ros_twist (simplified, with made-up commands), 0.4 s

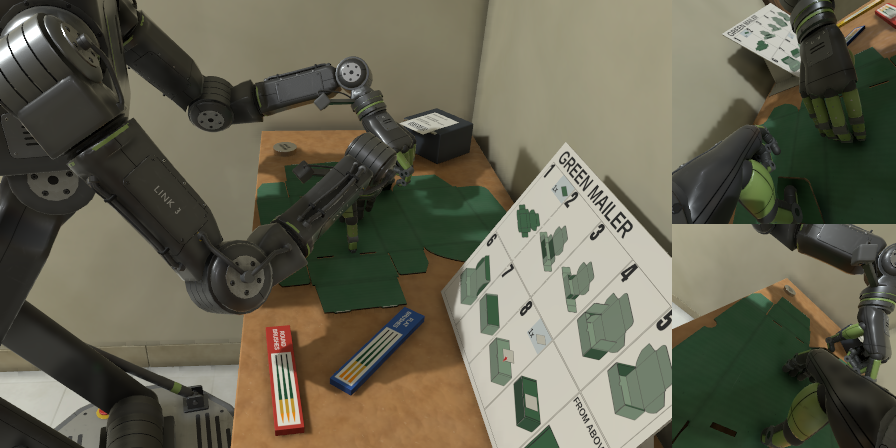R 450 -19 817, 1 1 -100, 13 99 2, 84, tips 15 -2 124, 21 96 125, 4 97 125, -12 97 122, -28 97 106. L 558 87 845, 5 -10 -99, -45 88 -12, 31, tips 17 -15 107, 16 -78 108, 6 -44 75, -10 -40 66, -21 -39 60. Base. Camera 189 -946 1422, 21 83 -52, 97 -24 2

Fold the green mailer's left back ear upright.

right_twist: {linear: {x: 0.000, y: 0.000, z: 0.000}, angular: {x: 0.00, y: 0.00, z: 0.00}}
right_gripper: {position: 0.081}
right_thumb: {thumb_x: 0.000, thumb_y: 0.000, thumb_z: 0.000}
right_index: {index_x: 0.000, index_y: 0.000, index_z: 0.000}
right_middle: {middle_x: 0.000, middle_y: 0.000, middle_z: 0.000}
right_ring: {ring_x: 0.000, ring_y: 0.000, ring_z: 0.000}
right_little: {little_x: 0.000, little_y: 0.000, little_z: 0.000}
left_twist: {linear: {x: -0.005, y: -0.063, z: -0.075}, angular: {x: 0.00, y: 0.00, z: 0.00}}
left_gripper: {position: 0.032}
left_thumb: {thumb_x: -0.002, thumb_y: 0.003, thumb_z: 0.000}
left_index: {index_x: 0.000, index_y: 0.000, index_z: 0.000}
left_middle: {middle_x: 0.000, middle_y: 0.000, middle_z: 0.000}
left_ring: {ring_x: 0.000, ring_y: 0.000, ring_z: 0.000}
left_little: {little_x: 0.000, little_y: 0.000, little_z: 0.000}
cmd_vel: {linear: {x: 0.000, y: 0.000}, angular: {z: 0.000}}
